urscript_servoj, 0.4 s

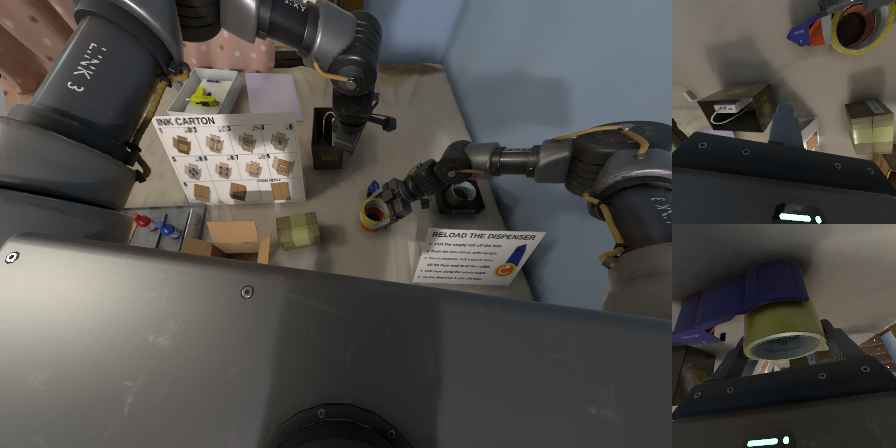R joints 76 26 -117 91 -30 10 -131, 464 -71 71, -15 56 -82, -97 -26 0, 94. L joints 105 0 -119 92 -61 -1 -104, 565 30 241, 26 0 -97, -93 26 -25, 0. Torso joints 793. Base. Camera 110 8 726, 41 6 -91, 14 -99 0
servoj([1.3309, 0.4481, -2.0487, 1.5887, -0.5287, 0.1825, -2.2862]) # right
rq_move(37) # right
servoj([1.8283, 0.0034, -2.0721, 1.6031, -1.0707, -0.0216, -1.8129]) # left
rq_move(255) # left
set_torso([0.793])
set_base([0.000, 0.000, 0.0000])

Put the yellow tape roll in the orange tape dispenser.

servoj([1.2685, 0.4204, -2.0647, 1.5027, -0.4946, 0.1934, -2.3356]) # right
rq_move(60) # right
